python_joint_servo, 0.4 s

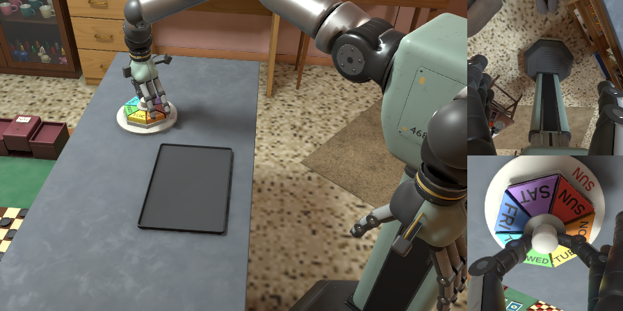R joints -2 106 -45 62 -53 35 -16, 244 -816 66, 0 0 -100, 10 100 0, 24, tips 0 -22 144, 23 86 142, 0 20 145, -23 79 145. L joints 133 24 -100 117 -79 39 -86, 406 64 315, 0 0 -100, 0 -100 0, 126, tips 0 76 145, 23 -74 147, 0 -74 147, -23 -74 147. Torso joints 753. Base. Camera 852 140 836, -54 -51 -67, -71 70 4
right.servo_j([-0.039, 1.857, -0.780, 1.090, -0.921, 0.614, -0.286])
right.gripper.move(0.024)
right.move_thumb(0.000, -0.022, 0.144)
right.move_index(0.023, 0.086, 0.142)
right.move_middle(0.000, 0.020, 0.145)
right.move_ring(-0.023, 0.079, 0.145)
left.servo_j([2.328, 0.412, -1.738, 2.041, -1.376, 0.681, -1.504])
left.gripper.move(0.126)
left.move_thumb(0.000, 0.076, 0.145)
left.move_index(0.023, -0.074, 0.147)
left.move_middle(0.000, -0.074, 0.147)
left.move_ring(-0.023, -0.074, 0.147)
torso.move(0.753)
base.move(0.000, 0.000, 0.000)

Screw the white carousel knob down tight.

right.servo_j([0.124, 1.776, -0.769, 1.012, -1.103, 0.501, 0.283])
right.gripper.move(0.009)
right.move_thumb(0.000, -0.004, 0.137)
right.move_middle(0.000, -0.007, 0.133)
left.servo_j([2.329, 0.410, -1.737, 2.039, -1.376, 0.682, -1.503])
